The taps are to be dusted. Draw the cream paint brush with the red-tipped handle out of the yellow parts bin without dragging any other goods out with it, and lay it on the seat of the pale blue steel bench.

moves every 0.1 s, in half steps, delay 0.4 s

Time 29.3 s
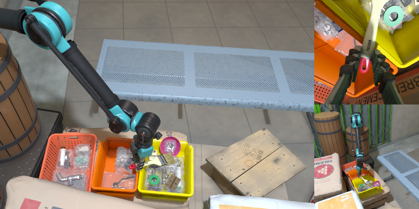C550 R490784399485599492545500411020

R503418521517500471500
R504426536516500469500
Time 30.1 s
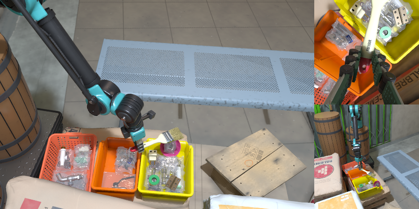C550 R491756409516598507545499411020

hold
hold
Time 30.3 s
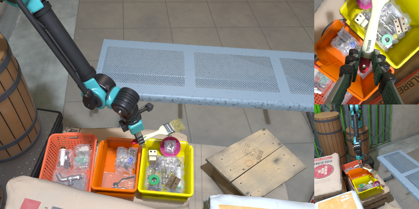C550 R492755413519598509545499411020

hold
R500498502
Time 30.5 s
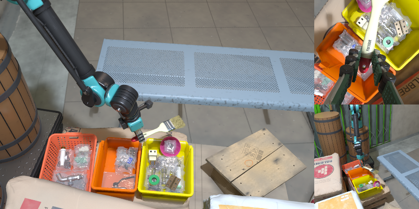C550 R492754415519598509545500411020

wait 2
R500496500
hold
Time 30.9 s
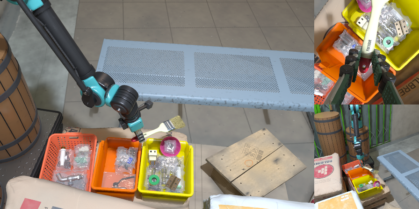C550 R492754415519598509545500411020

R499496504
R499496520
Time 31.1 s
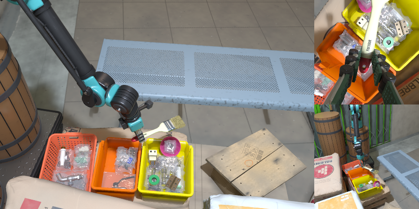C550 R492754415519598509545500411020

R500498541
R500498566
R502498585
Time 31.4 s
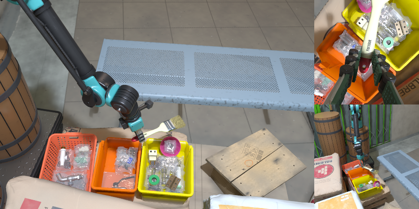C550 R492754415519598509545500411020

R503500599
R503500608
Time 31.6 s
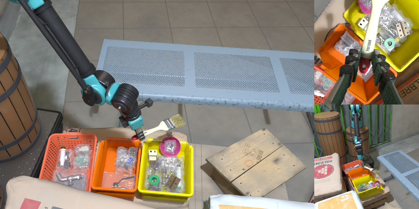C550 R492754419519598509545500411020

R502502610
R502502610502500500500
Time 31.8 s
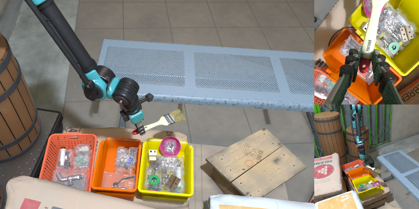C550 R492754428519598509545499411020

R502504610
R502506610
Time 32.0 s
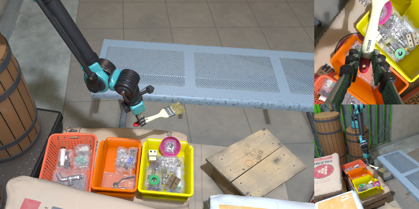C550 R493755440519598509545499411020

R504508610501500502500
R504508610
